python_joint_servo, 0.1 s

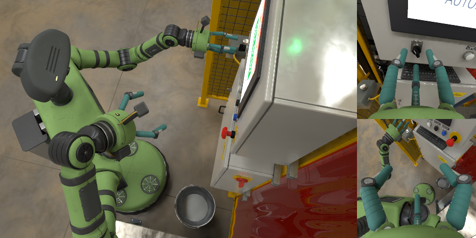R joints 44 118 36 121 -39 91 24, 232 -244 1547, 71 22 -67, 40 -91 12, 102. L joints 49 -2 -28 93 -146 45 31, 645 -102 1373, 71 -71 0, -58 -58 58, 46. Torso joints 915. Camera 182 -509 2163, 17 32 -93, 85 -53 -3
right.servo_j([0.774, 2.068, 0.631, 2.110, -0.682, 1.581, 0.425])
right.gripper.move(0.102)
left.servo_j([0.852, -0.027, -0.489, 1.625, -2.551, 0.787, 0.549])
left.gripper.move(0.046)
torso.move(0.915)

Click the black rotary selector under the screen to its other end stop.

right.servo_j([0.774, 2.069, 0.632, 2.110, -0.681, 1.581, 0.426])
left.servo_j([0.904, -0.072, -0.501, 1.502, -2.547, 0.732, 0.522])
